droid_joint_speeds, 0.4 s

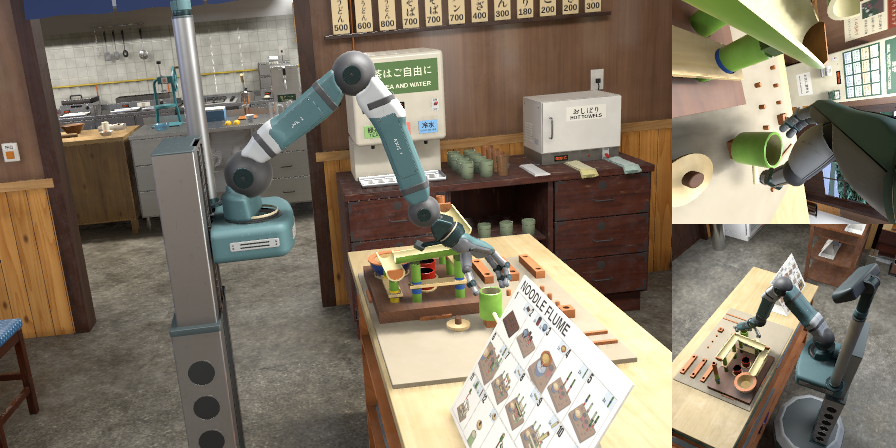R joints 13 45 118 -29 -44, 594 -136 111, 17 -47 -87, 94 35 0, 66, tips 15 6 124, 23 87 125, 7 88 125. Torso joints 751. Base. Camera 108 -1681 736, 8 96 -27, 99 -11 -8

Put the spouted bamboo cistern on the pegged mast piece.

[0.00, 0.11, -0.04, -0.07, 0.00, 0.43, 0.000, 0.016, 0.000, 0.000, -0.016, 0.000, 0.000, -0.013, 0.000, 0.000, 0.000, 0.000, 0.000]
